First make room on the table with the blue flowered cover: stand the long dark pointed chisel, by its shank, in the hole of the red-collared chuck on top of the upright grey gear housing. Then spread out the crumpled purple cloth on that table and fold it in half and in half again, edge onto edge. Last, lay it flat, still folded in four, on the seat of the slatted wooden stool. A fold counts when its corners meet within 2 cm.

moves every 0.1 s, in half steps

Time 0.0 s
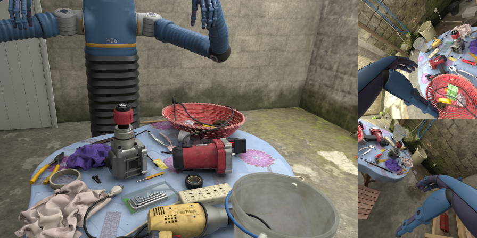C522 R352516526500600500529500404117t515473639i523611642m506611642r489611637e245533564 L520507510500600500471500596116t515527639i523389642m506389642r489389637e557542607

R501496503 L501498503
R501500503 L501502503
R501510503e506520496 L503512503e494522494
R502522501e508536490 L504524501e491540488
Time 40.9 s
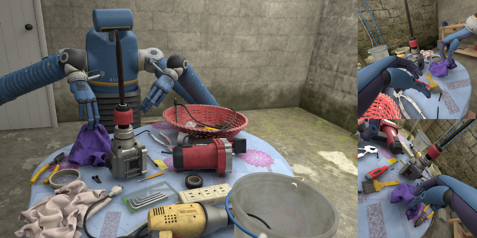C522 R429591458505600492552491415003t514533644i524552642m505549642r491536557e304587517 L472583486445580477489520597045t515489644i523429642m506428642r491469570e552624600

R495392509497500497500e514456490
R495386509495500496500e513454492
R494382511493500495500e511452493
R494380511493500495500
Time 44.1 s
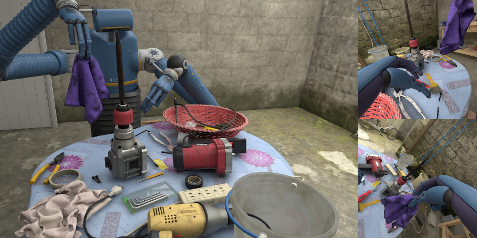C522 R426533462511598482551479416003t514534644i524553642m505549642r491536557e311557515 L472583486445580477489520597045t515489644i523429642m506428642r491469570e552624600

hold
hold
hold
hold
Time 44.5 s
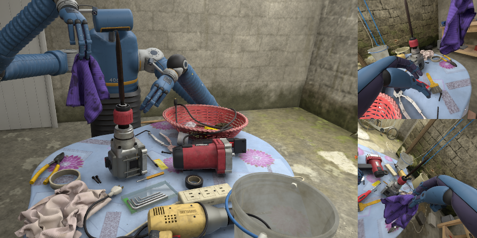C522 R426533462511598482551479416003t514534644i524553642m505549642r491536557e311557515 L472583486445580477489520597045t515489644i523429642m506428642r491469570e552624600

hold
hold
hold
hold
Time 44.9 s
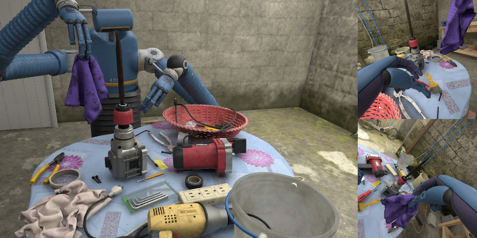C522 R426533462511598482551479416003t514534644i524553642m505549642r491536557e311557515 L472583486445580477489520597045t515489644i523429642m506428642r491469570e552624600

hold
hold
hold
hold
hold
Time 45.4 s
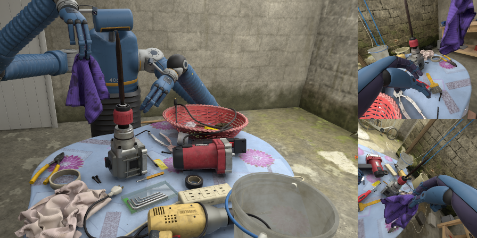C522 R426533462511598482551479416003t514534644i524553642m505549642r491536557e311557515 L472583486445580477489520597045t515489644i523429642m506428642r491469570e552624600

L489484494500498500500t500499500i500502500m500502500
L478468484500494500500t500496500i500505500m500505500
L462446471498490499500
L448428462498488499500t500496500e461454433
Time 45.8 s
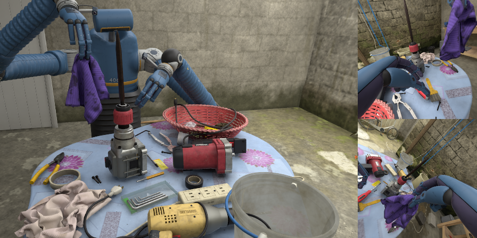C522 R426533462511598482551479416003t514534644i524553642m505549642r491536557e311557515 L466575481446580474484521597037t515485644i523433642m506433642r491469570e549620593

L440416455500486500500t500495500i500502499m500503499r500500499e451442423
L439414452500484500500t500499500i501500500m500501500r500500501e445440423
L435430455498486499500r500500501e442448430
L438448460498488499500i500499501
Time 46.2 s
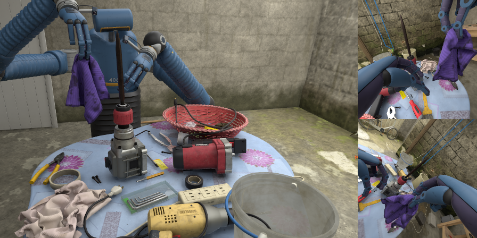C522 R426533462511598482551479416003t514534644i524553642m505549642r491536557e311557515 L453560470449580469475521594034t515483644i524434642m506434642r491469571e538607577

R501496503 L446478468m500499500
L454504475498496499500t500498500i499502500m500502500
L464524481t500497500r500500499
L473528486t500491501i500504499m500504499r500500497
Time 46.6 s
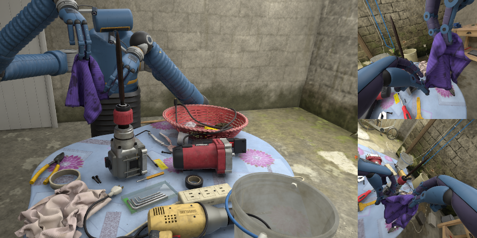C522 R426533462511598482551479416003t514534644i524553642m505549642r491536557e311557515 L444561465450580467472521594031t515482644i523435642m506436642r491468571e530605571

L484520492499500502500t500499500i500501500m500501500r500500499
L491512497m500499500r500500501
L496506499
hold
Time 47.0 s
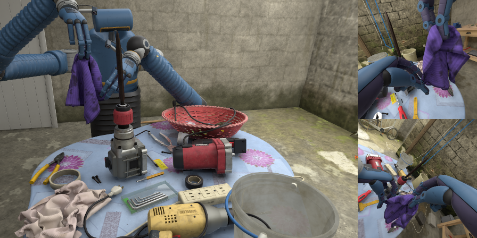C522 R426533462511598482551479416003t514534644i524553642m505549642r491536557e311557515 L441565463450580467472521594029t515480645i523436642m506436642r491468570e528607570

hold
hold
hold
hold
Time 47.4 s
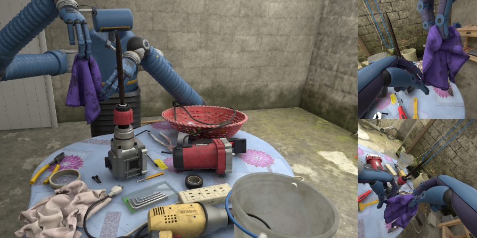C522 R426533462511598482551479416003t514534644i524553642m505549642r491536557e311557515 L441565463450580467472521594029t515481645i523436642m506436642r491468570e527608570

hold
hold
hold
Lt500497500i500503500m500503500
Lt500495500i500505500m500505500
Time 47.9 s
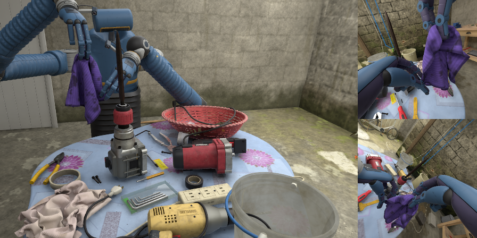C522 R426533462511598482551479416003t514534644i524553642m505549642r491536557e311557515 L441565463450580467472521594029t515480645i523436642m506436642r491468570e527608570

Li500505500
Lt500495500i500505500m500505500
Lt500496500i500505500m500505500
Lt500496500i500505500m500505500
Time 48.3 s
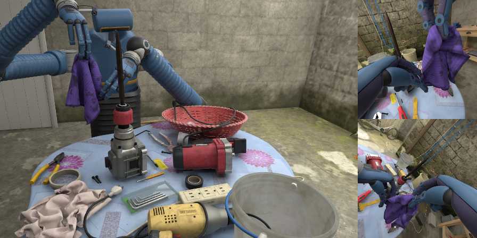C522 R426533462511598482551479416003t514534644i524553642m505549642r491536557e311557515 L441565463450580467472521594015t515474645i523444642m506443642r491468570e527608570

Lt500496499i500505500m500505500
Lt500496499i500505500m500505500
Lt500496499i500505500m500505500
Lt500495500i500505500m500505500
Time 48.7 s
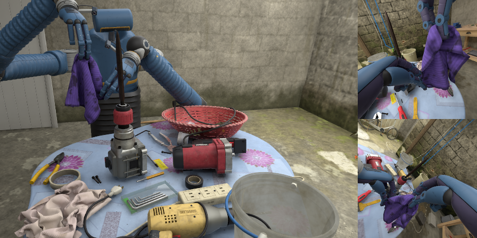C522 R426533462511598482551479416003t514534644i524553642m505549642r491536557e311557515 L441565463450580467472521594004t515468644i523450642m506449642r491468570e527608570

Lt499495499i500505500m500505500
Lt500495499i500506499m500505500
Lt500499500i500507499m500506500
Lt500497500i499504498m500502498
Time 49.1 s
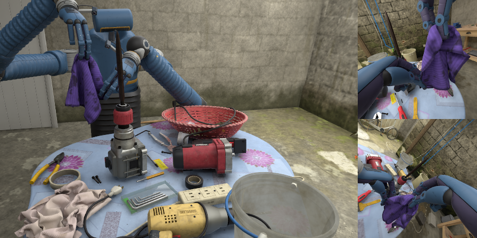C522 R426533462511598482551479416003t514534644i524553642m505549642r491536557e311557515 L441565463450580467472521594000t515467644i525454644m506454644r491468570e527608570

Lt500488499i497506497m499505496r500500498
Lt501479497i496509495m499508494r500500496
Lt502476497i496511494m499511494
Lt502477497r500499496
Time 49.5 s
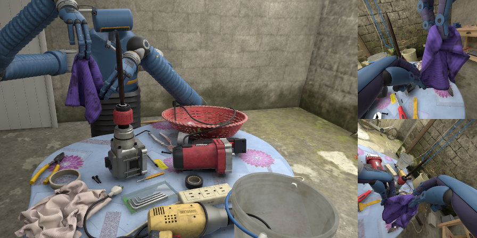C522 R426533462511598482551479416003t514534644i524553642m505549642r491536557e311557515 L441565463450580467472521594000t515466644i524454643m506454643r491468567e527608570

Lr500499496
hold
Lr500499497
Lr500499497
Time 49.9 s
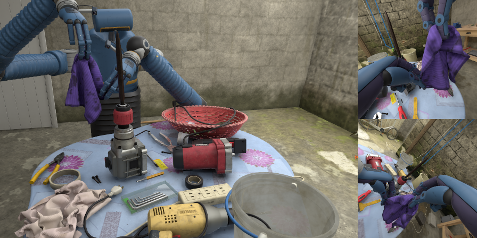C522 R426533462511598482551479416003t514534644i524553642m505549642r491536557e311557515 L441565463450580467472521594000t514466644i524454643m506454642r491467562e527608570

Lr500499497
Lr500499497
Lr500499498
Lr500498498
R499496502 L508490503501500498500
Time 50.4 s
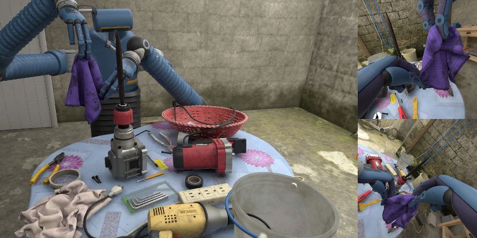C522 R426533462511598482551479416003t514534644i524553642m505549642r491536557e311557515 L441565463450580467472521594000t514466644i524454643m506454642r491465558e527608570

R497498501 L513480505502502494500
R496498501 L524462511502504488500
R491500501 L535442515505506481500
R487502500501498496500 L539428516505506474500e520420492
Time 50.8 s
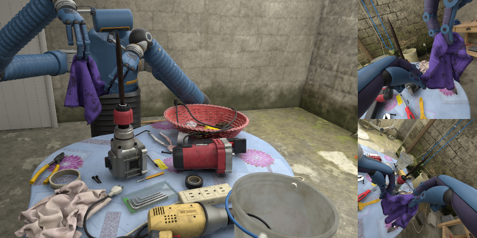C522 R425533461511598482551479416003t514534644i524553642m505549642r491536557e310558515 L446558465456585470476521595000t514466644i524454643m505454642r491464557e530600569

R484502498505496491500 L534420519506508472500e515410488
R482502496509496488500 L527418520506506470500e507410488
R482504496510496484500 L518418519506506470500e497412486
R486502497510496484500 L511426517504504476500
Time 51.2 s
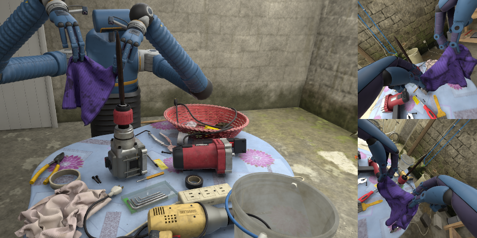C522 R422535460520597488551479417003t514534644i524553642m505549642r491536557e306563516 L453542469474593476485521597000t514466644i524454643m505454642r491464557e532579567

R490500498509498488500 L508446513502504482500
R498500499505498493500 L505470508502502490500
L505486504499500496500
hold
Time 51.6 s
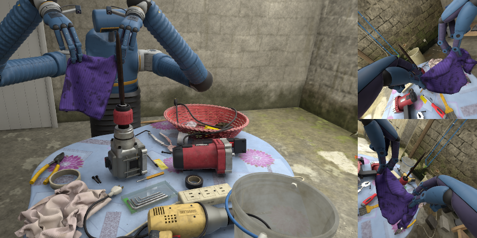C522 R421535460526596492551479417003t514534644i524553643m505549642r491536557e304566516 L454535470482596478489521597000t514466644i524454643m505454642r491464557e531571566

hold
hold
hold
L501498503
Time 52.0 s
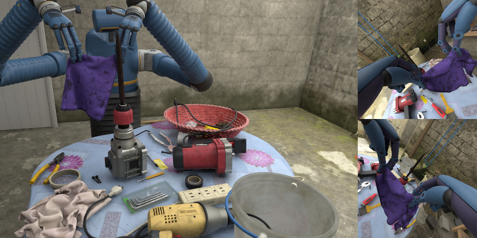C522 R421535460526596492551479417003t514534644i524553643m505549642r491536557e304565516 L454535470482596477489521597000t514466644i524454643m505454643r491464557e531571566

L503498503
L505498504
hold
hold
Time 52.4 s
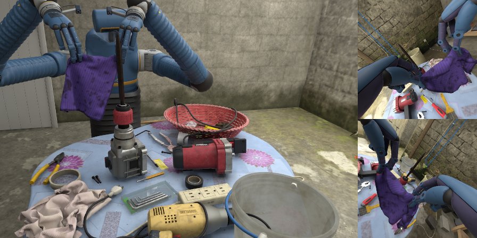C522 R421535460526596492551479417003t514534644i524553643m505549642r491536557e304565516 L455535470482596477489521597000t514466644i524454643m505454643r491464557e531571566

hold
hold
hold
hold
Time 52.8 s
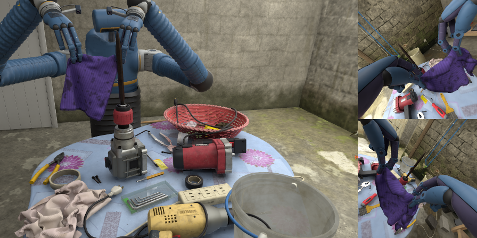C522 R421535460526596492551479417003t514534644i524553643m505549642r491536557e304565516 L455535470482596477489521597000t514466644i524454643m505454643r491464557e531571566

hold
hold
hold
hold
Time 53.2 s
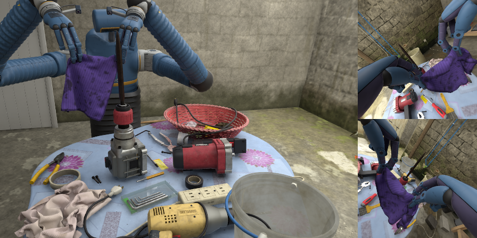C522 R421535460526596492551479417003t514534644i524553643m505549642r491536557e304565516 L455535470482596477489521597000t514466644i524454643m505454643r491464557e531571566

hold
hold
hold
hold
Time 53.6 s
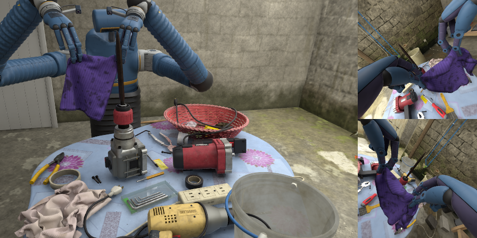C522 R421535460526596492551479417003t514534644i524553643m505549642r491536557e304565516 L455535470482596477489521597000t514466644i524454643m505454643r491464557e531571566

hold
hold
hold
hold
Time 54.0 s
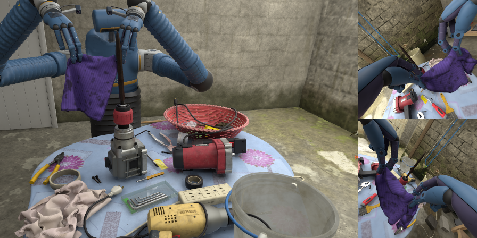C522 R421535460526596492551479417003t514534644i524553643m505549642r491536557e304565516 L455535470482596477489521597000t514466644i524454643m505454642r491464557e531571566

hold
hold
hold
hold
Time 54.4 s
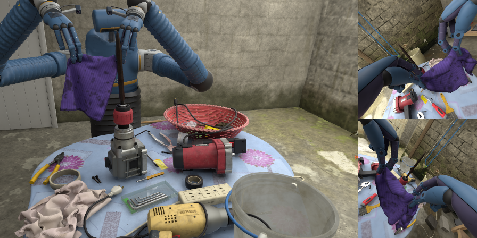C522 R421535460526596492551479417003t514534644i524553643m505549642r491536557e304565516 L455535470482596477489521597000t514466644i524454643m505454642r491464557e531571566

hold
hold
hold
hold
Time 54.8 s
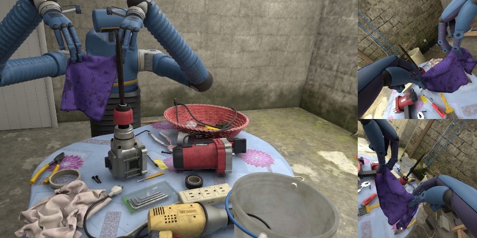C522 R421535460526596492551479417003t514534644i524553643m505549642r491536557e304565516 L455535470482596477489521597000t514466644i524454643m505454642r491464557e531571566

hold
hold
hold
hold
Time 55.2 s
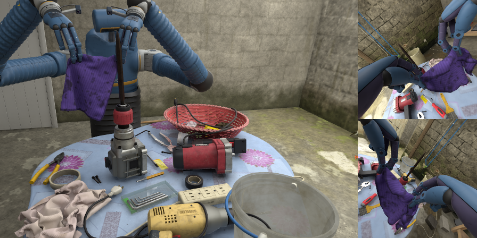C522 R421535460526596492551479417003t514534644i524553643m505549642r491536557e304565516 L455535470482596477489521597000t514466644i524454643m505454643r491464557e531571566

hold
hold
hold
hold
hold
